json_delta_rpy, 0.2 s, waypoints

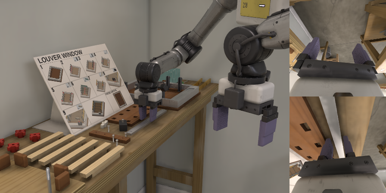R 393 -182 23, 0 0 -100, -82 57 0, 32. L 267 403 198, 0 0 -100, -58 82 0, 94. Base. Camera 527 1003 453, -10 -95 -28, -99 10 0

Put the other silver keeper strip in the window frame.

{"right": {"position": {"x": -1.0, "y": 0.1, "z": -7.0}}, "left": {"position": {"x": 0.0, "y": 0.1, "z": 0.0}}, "base": {"forward": -0.3, "left": -0.3, "turn_left": 0.0}}
